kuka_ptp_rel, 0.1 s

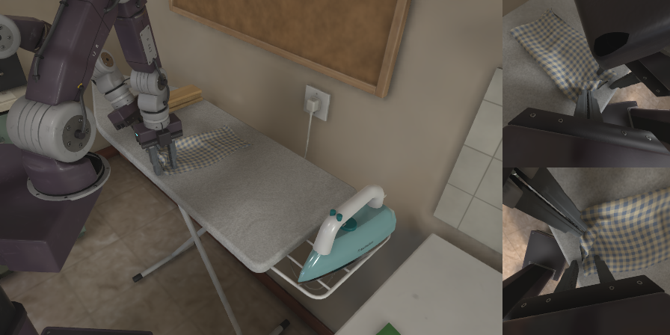R joints 20 38 131 -4 10 -51, 334 -290 892, 2 -2 -100, 58 -82 3, 37. L joints -39 66 63 40 47 -97, 398 -246 911, -16 -47 -87, -95 33 0, 2. Torso joints 722. Camera -498 -547 1554, 79 2 -62, 4 -100 2

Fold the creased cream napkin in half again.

R: PTP_REL {A1 0.32, A2 0.13, A3 -0.43, A4 0.09, A5 0.27, A6 -0.49}
R: GRIP(22.1)
L: PTP_REL {A1 -0.05, A2 0.01, A3 -0.05, A4 -0.06, A5 -0.01, A6 0.10}
L: GRIP(2.9)
